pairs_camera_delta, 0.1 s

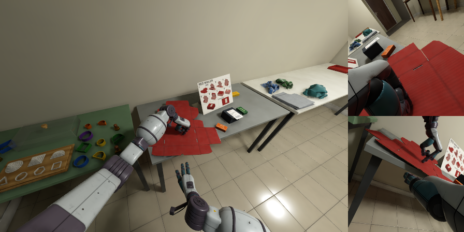R 70 429 711, 0 61 79, 1 -79 61, 31, tips 72 128 92, 37 174 124, 6 185 131. L 73 135 918, 0 75 67, -99 9 -10, 0, tips 30 -54 100, 26 -58 153, 8 -54 93. Base. Head 0 42. Camera 1516, 0 -74 -67

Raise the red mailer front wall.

R: position x=+0 y=-1 z=+1 grip=+1 thumb thumb_x=+0 thumb_y=+0 thumb_z=+0 index index_x=+1 index_y=+4 index_z=-5 middle middle_x=+0 middle_y=+4 middle_z=-6 | L: position x=-3 y=+9 z=+8 rotation rx=-0.1 ry=-0.4 rz=+0.5 thumb thumb_x=+0 thumb_y=+0 thumb_z=+0 index index_x=-1 index_y=-3 index_z=+1 middle middle_x=+0 middle_y=+0 middle_z=+0 | base forward=+0 left=+0 turn_left=+0.0
